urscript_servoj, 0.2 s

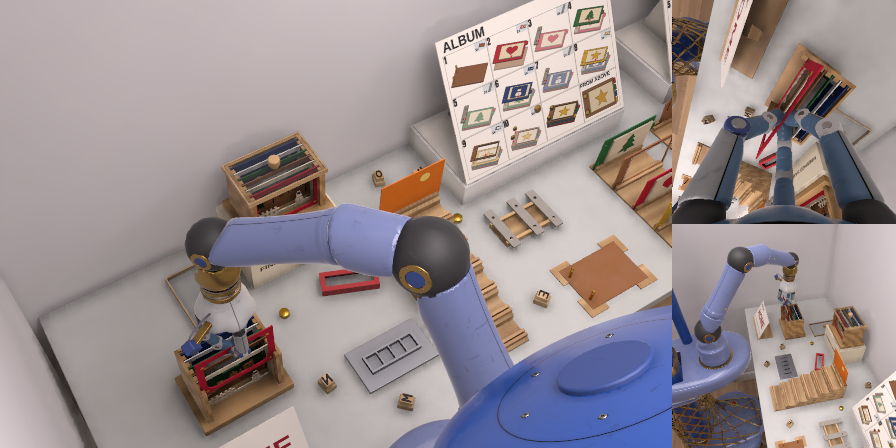R joints 2 27 30 95 -10 64 36, 483 172 201, -8 4 -100, 99 -11 -8, 0, tips 0 -8 146, 5 4 145, -6 4 145. Torso joints 530. Base. Camera -142 461 1424, 47 -37 -80, -63 -78 0
servoj([0.0376, 0.4746, 0.5185, 1.6637, -0.1781, 1.1227, 0.6317])
rq_move(255)
set_thumb([0.000, -0.008, 0.146])
set_index([0.005, 0.004, 0.145])
set_middle([-0.006, 0.004, 0.145])
set_torso([0.530])
set_base([0.000, 0.000, 0.0000])

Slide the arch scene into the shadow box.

servoj([0.0346, 0.4821, 0.5150, 1.6726, -0.1826, 1.1069, 0.6338])
set_thumb([0.000, 0.004, 0.139])
set_index([-0.008, -0.005, 0.135])
set_middle([0.008, -0.005, 0.135])
